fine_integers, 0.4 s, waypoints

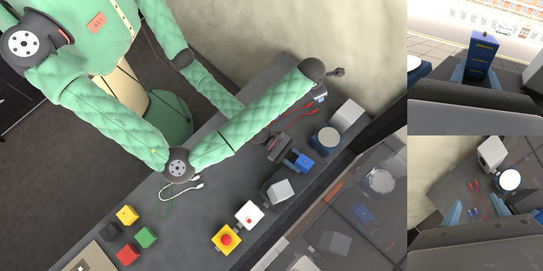R 884 156 274, 23 27 -94, 72 -69 -2, 65. L 951 -88 135, 97 -23 -6, -23 -97 0, 40. Base. Camera 825 -440 1336, -22 24 -95, 89 44 -9
88362,15586,27442,-27101,-11497,-4798,6545,95057,-8782,13517,21587,-2560,20421,3967,0,0,0

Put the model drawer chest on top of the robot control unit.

88364,15564,27437,-27099,-11496,-4798,6546,95038,-8754,12787,21565,-2549,20449,0,18,6,3
